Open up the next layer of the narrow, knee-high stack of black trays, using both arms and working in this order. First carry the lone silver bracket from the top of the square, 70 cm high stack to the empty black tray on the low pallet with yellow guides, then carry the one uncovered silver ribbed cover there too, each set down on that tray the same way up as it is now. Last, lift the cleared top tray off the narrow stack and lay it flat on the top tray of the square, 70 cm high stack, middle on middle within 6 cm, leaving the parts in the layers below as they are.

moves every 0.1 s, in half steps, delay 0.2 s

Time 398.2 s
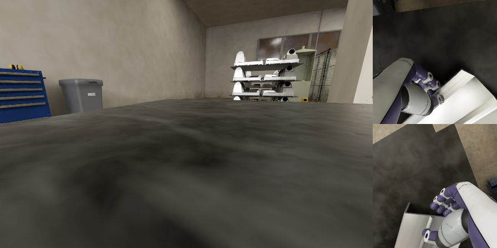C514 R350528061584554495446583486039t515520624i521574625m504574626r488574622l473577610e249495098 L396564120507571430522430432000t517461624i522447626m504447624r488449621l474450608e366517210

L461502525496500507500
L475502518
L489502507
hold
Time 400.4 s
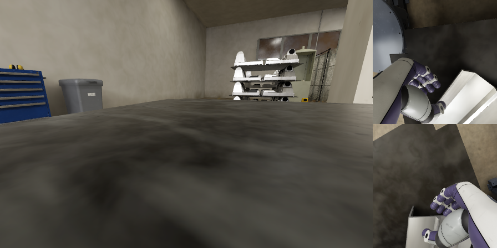C514 R351532061584554495446583486039t515520624i521574625m504574626r488574622l473577610e249496099 L386552133501569427522429433025t515473624i521433625m504433625r488433622l473431609e358522221

R510532504498502499500 L568468458491536488500
R511534502 L572478452487536490500
R510534504 L573484453486536489500
R510534504e512514515 L573484453486536489500
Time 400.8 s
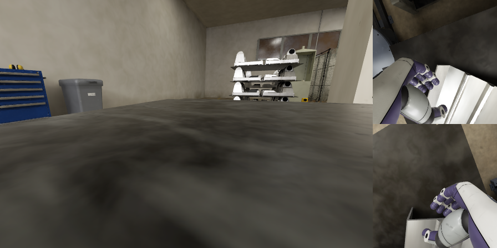C514 R352538062584554494446583486039t515520624i521574625m504574626r488574622l473577610e251497100 L398543126489566426498425433038t515480624i521426625m504427625r487426622l473424609e370517217

R510534504 L572484452486536489500
R508532502 L573482451486536489500
R508530502 L573484451487536487500
R507528504 L572490452487534487500
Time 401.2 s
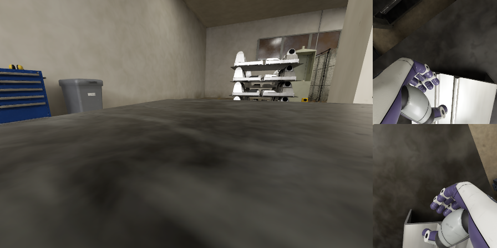C514 R354545062584554494446583486039t515520624i521574625m504574626r488574622l473577610e253500103 L412540117474560425477420444039t515480624i521426625m504426625r487426622l473424609e381511211

R507526504 L570502454486534489500
R506522501 L556530466489526491500
R506522501 L533566485
R506520501 L513584498498504499500
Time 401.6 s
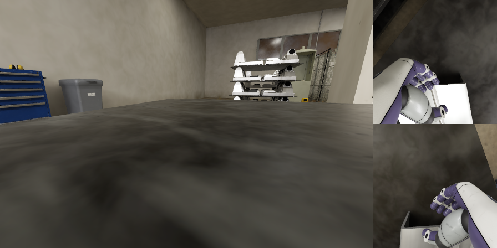C514 R356550063584554494446583486039t515520624i521574625m504574626r488574622l473577610e255501104 L426538107460556427459418460039t515480624i521426625m504426625r487426622l473424609e390502203

R505518503 L507578504
R503514502 L502556504
L501528503501498498500
hold
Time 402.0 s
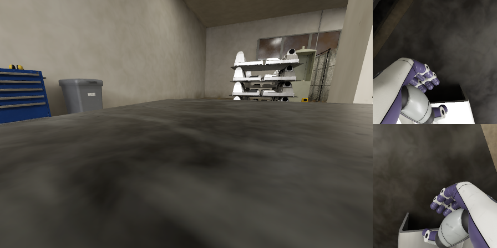C514 R357554063584554494446583486039t515520624i521574625m504574626r488574622l473577610e256502105 L430553107458555428456418463039t515480624i521426625m504426625r487426622l473424609e390500200

hold
hold
R509508505t500501500m500499500r500499500l500498500 L490510496t500499500r500501500l500501500
R518516509i500499500 L480516490t500495500i500502500m500501500
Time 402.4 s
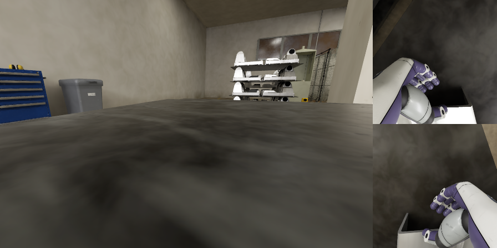C514 R357555063584554494446583486039t515520624i521574625m504574626r488574622l473577610e257502106 L430555107459556428456418462039t515480624i521426625m504426625r487426622l473424609e389501200

R530518516 L468518483500498500500t500500501i500499500m500501500
R537512520t500505500i500496500m500495500r499495500l500496500 L461512479t500495500i500503500m500502500r500505500l499505500
R541506525i500496500m500495500 L456508476i500504500m500505500l499504500e485508493
R541502525i500496500l500496500 L459502475t500496500l500504500
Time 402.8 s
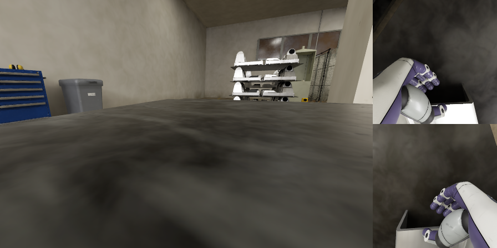C514 R361558066584554494446583486037t515521624i521573625m504573625r488573622l473575609e260503107 L425558105459556428456419462036t515478624i521427625m504427625r487427622l473425609e387502199

R536500522t500503499i500499500l499501500 L464502478t500499500i500502500m500501500
R536498522t500508498i500497499m500498499l498500500 L468500480t501488497i500506499m500503499l500501500
R523494516501500498500t500509498i500496499m500497499r500494500l498500500 L478496486t501484496i500507499m500503499r500504500l499501500
R516496512t500509498l497498500 Lt501482495i500508498m500504498l498502500
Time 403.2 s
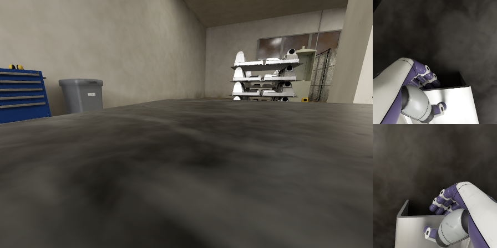C514 R368559070584554494445583485027t515526624i521569625m504568625r487569622l475578609e266503108 L418559100460556428456419462029t515475624i521431625m504431625r488431622l474425609e384503198

Rt500508499i500497500l497497501 Lt502475491i500510497m500506498l497504501
Rt500508499i500497500m500498500r500497499 Lt503471488i500511496m500506498l498505501
R511500509t500509498i500497500r500496499 Lr500506498
Rt500511497i500496499m500497499l498496501 Lt504472488i499508498m500505499l498507501
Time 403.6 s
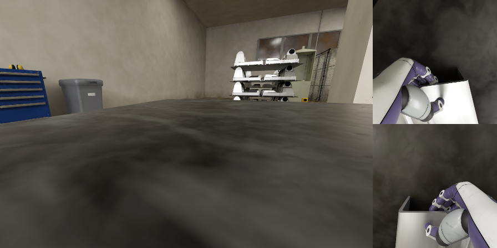C514 R369558070584554495446582484018t516531623i521564624m504565625r488565622l475584608e268503109 L417558099459556428455419463011t515466622i521442622m504437623r488434622l474416608e384503197

Rt500512496i500496499m500497499r500497499 Li499509497m500505499
Rt501513496i500496499m500497499 Lt504472487r500505499
Rt501513496
Rt501514496i500497500m500498500
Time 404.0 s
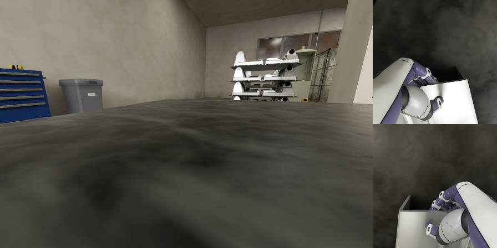C514 R369558070584554495446583483013t516533623i521560623m504562624r488566622l475585608e267503109 L417558099459555427455418464006t515464622i520444622m504440623r488434621l474415608e384503197

Rt501515495i500497499m500498500
R509492508502504497500t501517494i500497499m500497500 L490496496502496501500
R509472508499504494500t501518494i500496499 L490476496497496498500
R507446507493504493500t501518494i500495499m500496499 L489448498493494496500t504472486i500511496m501506498e503510525
R504418505489502491500i499491497m500494498r500494498l497493502 L485420498490494494500t504475488i500514495m501508497l499508502e510508530
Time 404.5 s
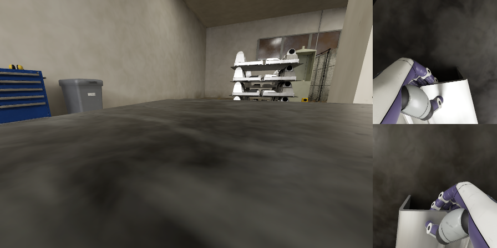C514 R369558071584553495447583483008t516535623i521557623m504560624r488567622l475586608e267503109 L417558099459555427454418465006t515463622i520443622m504440623r488434622l474415608e384504198

R499402502490500489500t502512495i499486495m500491496 L480404497489494495500t503479490i499518493r500505499l499508501
R496398500495498492500t502513495i499485494l499494501e483486482 L475402499492492498500m500509496l499507501
R495400497499496494500t502514494i500484494m501491496l499495501e489482479 L471402498497490498500
R493400496499494497500t502515494m501491496e494476475 L468404499500488500500
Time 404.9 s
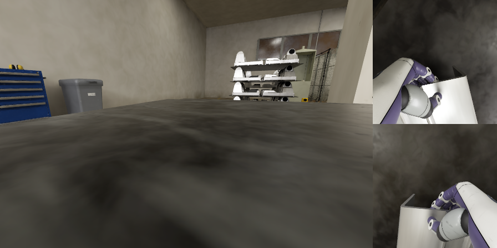C514 R369545070587549492450584477002t516543621i520560625m504560625r488565621l474585608e262502106 L416545100462551423452418469002t516457620i521440624m505440624r488436621l474417609e385506204

R491398495501494498500t502515493i499483493m501490496r500498500l499495501e496472472 L466402498500488500500i500519492m500509496l500505501
R491396495501494498500t502516493 L464402497500488500500
R491398495501492498500t502517492i499482492m500490495 L463402499499488502500e510484480
R491398495501492498500t503518492i500481492m500489495r500497499 L463402499501490503500e515478476
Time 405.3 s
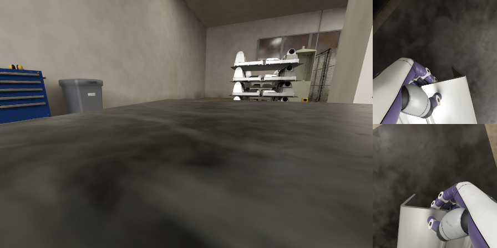C514 R366527069588548496453584473002t516543621i521560625m504560625r488564621l475584608e259498101 L411527101468550420453418468002t515457621i520440624m504440624r487437621l473419609e385506205

R492400498501492498500 L466402498502490501500e513476468
R490398496501492498500t503519491i500480492r500497499 L463402499500490500500
R490402496501494498500 L463404499500490500500
R492410498501494498500 L468412499500490500500e516466466
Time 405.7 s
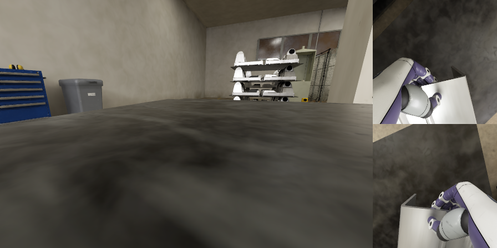C514 R362509067588548501454584471001t516544621i520560624m504560625r488564621l474584609e258491095 L406509101472550418455418465002t515457621i519440624m503440624r487437621l473419609e388503202

R494420499501494498500 L471422498500492500500t504480491i501520492m501510496r500502500l500503500e525462471
R496432500501496498500i496480490m501489494l499495501 L475436499502492501500e520466472
R498450503500498500500 L480452497
R501470506 L488472497
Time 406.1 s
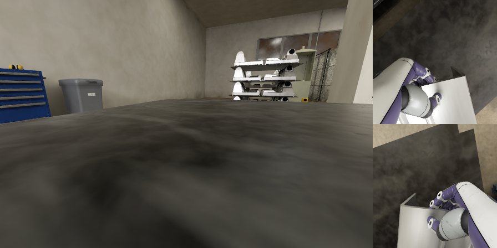C514 R360492065588548507457584468001t517543621i524560625m504560625r488563621l475584608e258484091 L401492102477550416457418463001t515457621i520440624m503440624r487438621l473420609e391498197

Lt501480491i497520491m501510495r500503500l500504501
hold
Rt502518491i499479491m501488494r500498500l501496501
L493492496501498498500
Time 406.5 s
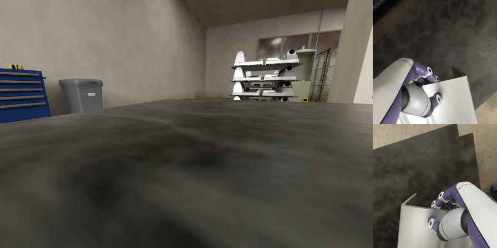C514 R359487064588548508457584468001t516544621i521560624m504560625r488563621l474583609e258482089 L399487102478550416458417462001t517457621i523440624m504441624r488438622l474419609e392495194

Lr500504499l500503500 B499502501
Rt502517492r500497500l501497500 B497505502
B495509503
B493513505
